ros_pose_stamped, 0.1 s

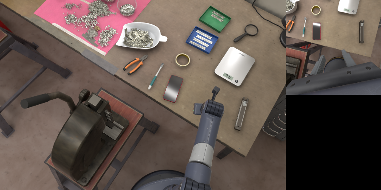R 417 -189 1062, 33 -13 -93, -26 -96 5, 54. Camera 39 167 2306, 37 -7 -93, -19 -98 0
pose: {position: {x: 0.4172, y: -0.1892, z: 1.0620}, orientation: {x: 0.975, y: -0.124, z: 0.177, w: 0.046}}
gripper: {position: 0.0537}

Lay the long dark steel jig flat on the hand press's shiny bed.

pose: {position: {x: 0.4133, y: -0.2336, z: 1.0325}, orientation: {x: 0.964, y: -0.144, z: 0.214, w: 0.061}}
